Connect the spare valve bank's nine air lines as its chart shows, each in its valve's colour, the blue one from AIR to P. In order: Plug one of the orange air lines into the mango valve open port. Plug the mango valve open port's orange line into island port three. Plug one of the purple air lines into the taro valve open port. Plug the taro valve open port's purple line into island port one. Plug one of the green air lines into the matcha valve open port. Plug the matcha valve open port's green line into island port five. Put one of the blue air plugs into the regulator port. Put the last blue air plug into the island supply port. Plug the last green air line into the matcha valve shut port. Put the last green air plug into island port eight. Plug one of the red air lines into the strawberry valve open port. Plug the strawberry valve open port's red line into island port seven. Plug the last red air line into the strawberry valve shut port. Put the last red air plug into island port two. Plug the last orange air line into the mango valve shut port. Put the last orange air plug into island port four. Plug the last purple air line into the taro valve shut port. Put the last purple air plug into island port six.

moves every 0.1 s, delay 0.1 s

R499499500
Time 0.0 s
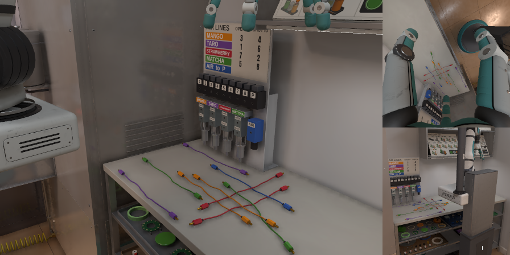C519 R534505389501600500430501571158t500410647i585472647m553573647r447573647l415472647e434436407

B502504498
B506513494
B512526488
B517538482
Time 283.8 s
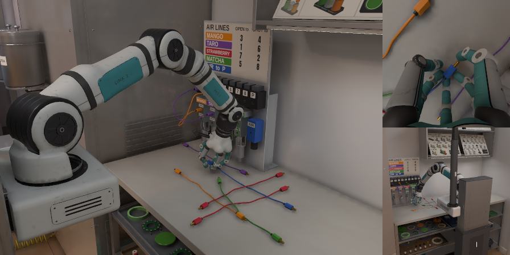C519 R524643556474593526587511548028t500476645i543486647m515520645r491513647l488496646e485524477

R501499498512500512500
R501499498511500511500
R501499498510500509500
R500500498508500507500
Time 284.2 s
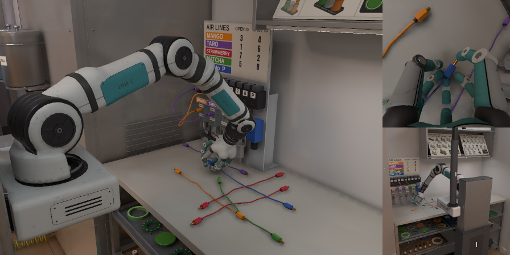C519 R524642556459581541585518550028t500476645i543486647m515520645r491513647l488496646e491529474

R500499498506500506500
R500499498
hold
hold
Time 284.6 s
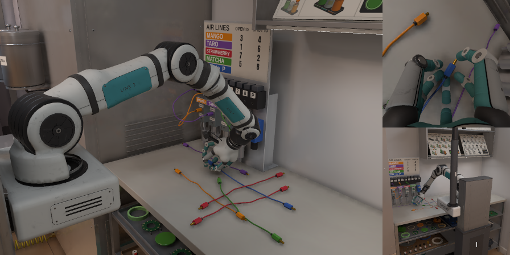C519 R524642556454575546584520551028t500476645i543486647m515520645r491513647l488496646e494532472

Rt500508501i489504500m495493500
Rt500510501i492502502
Ri492502502m495493500
Ri492503502m495493500
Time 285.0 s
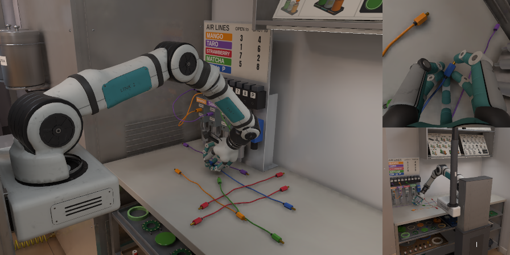C519 R524642556454576546584520551018t500483647i536488648m511515646r491513647l488496646e494532472

Ri492503501m495493500l500501501
Ri492503501m495493499
Rt500502500i492503501m495493499l501502500
Rt500503500i492503500m496493499l503502499
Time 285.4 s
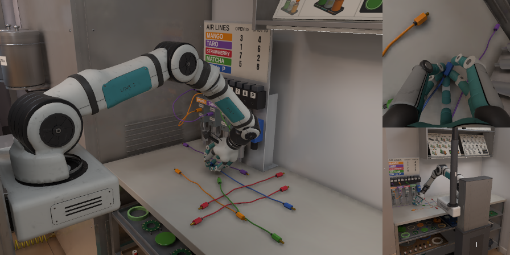C519 R524642556454576546584520551014t500485647i528491650m507511648r491513647l487496648e494532472

Rt500504499i492503500m497492499l505503497
Rt500505498i492503500m496489497l507504496
Rt500505497i491503499m494485493l508503494
hold
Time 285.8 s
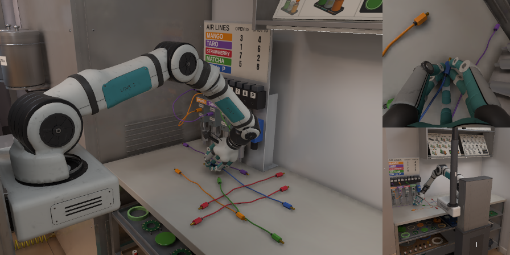C519 R524642556454576546584520551013t500486647i521493652m508510651r491513647l488497647e494532472

hold
Rt500506499i503499499m498496497r503495500l506501499
Rt500513498i483506492m499499498r505492498l509501499
Rt500513498r506492497l509500499
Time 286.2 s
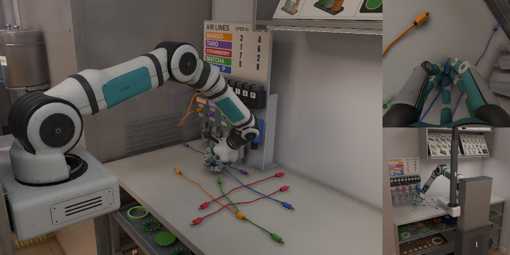C519 R524642556454576546584520551012t500486648i521493651m508511651r492511647l488497647e494532472

Rt500514496i485504494m497497497r506492496l511500497
Rt500517492i494503497m496493496r507488494l512501494
Rt500518489i495503498
Rt500515488i496503498m496493496l511499494
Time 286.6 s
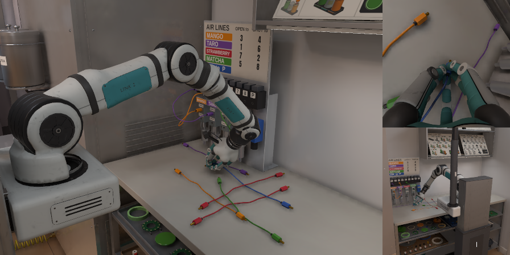C519 R524642556454576546584520551011t500491649i515496650m509515651r493512648l490498648e494532472

hold
hold
hold
hold
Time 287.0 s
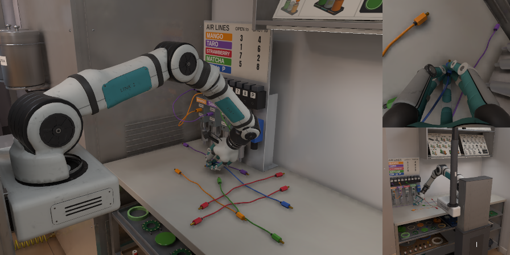C519 R524642556454576546584520551010t500492647i516496650m509515651r494511648l491499648e494532472

R498491494498504500500
R497482489496508499500
R496474484494511498500
R495472481492514497500
